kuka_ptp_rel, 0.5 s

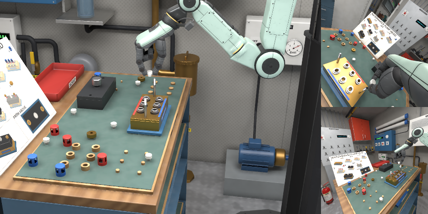R joints 8 -1 135 4 -96 -6, 506 -25 156, 1 -1 -100, 100 0 1, 4, tips 20 40 149, 21 73 150, 9 54 76, -13 51 67. Torso joints 761. Base. Camera 672 1443 720, -12 -90 -43, -99 13 1

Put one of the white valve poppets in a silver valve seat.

PTP_REL {A1 -4.87, A2 -2.34, A3 -7.76, A4 -2.32, A5 10.21, A6 2.93}
GRIP(0.0)
